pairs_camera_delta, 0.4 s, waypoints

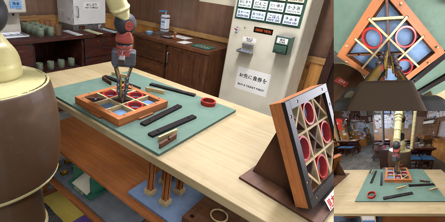R -184 -79 1158, -11 87 47, 99 6 12, 7. Base. Camera 507, 8 -90 -42

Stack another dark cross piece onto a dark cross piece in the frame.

position x=-1 y=+5 z=+3 rotation rx=-0.1 ry=+0.0 rz=+0.0 grip=-7 | base forward=+0 left=+0 turn_left=+0.0
